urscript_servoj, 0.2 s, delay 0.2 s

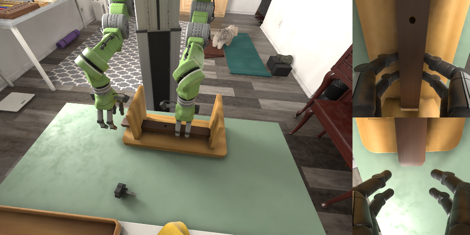R joints 12 -29 92 35 41 -118 48, 470 -273 52, 2 2 -100, 94 -34 1, 65, tips 19 -40 147, 18 41 147, -18 41 146, -18 -41 147. L joints -22 18 48 32 41 -120 43, 571 0 48, 0 0 -100, -94 34 0, 33, tips 18 24 146, 18 -25 146, -18 -25 146, -18 24 146. Torso joints 710. Base. Camera 963 -135 572, -65 17 -74, 21 98 4
servoj([0.2046, -0.5131, 1.6007, 0.6040, 0.7159, -2.0611, 0.8393]) # right
rq_move(123) # right
set_thumb([0.019, -0.040, 0.147]) # right
set_index([0.018, 0.041, 0.147]) # right
set_middle([-0.018, 0.041, 0.146]) # right
set_ring([-0.018, -0.041, 0.147]) # right
servoj([-0.3842, 0.3067, 0.8326, 0.5580, 0.7074, -2.0892, 0.7457]) # left
rq_move(188) # left
set_thumb([0.018, 0.024, 0.146]) # left
set_index([0.018, -0.025, 0.146]) # left
set_middle([-0.018, -0.025, 0.146]) # left
set_ring([-0.018, 0.024, 0.146]) # left
set_torso([0.710])
set_base([0.000, 0.000, 0.0000])

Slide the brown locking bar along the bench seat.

rq_move(122) # right
set_ring([-0.018, -0.042, 0.147]) # right
servoj([-0.3598, 0.3058, 0.8339, 0.5597, 0.7101, -2.0914, 0.7234]) # left
rq_move(218) # left
set_thumb([0.018, -0.006, 0.131]) # left
set_index([0.018, 0.017, 0.123]) # left
set_middle([-0.018, 0.017, 0.123]) # left
set_ring([-0.018, -0.016, 0.124]) # left
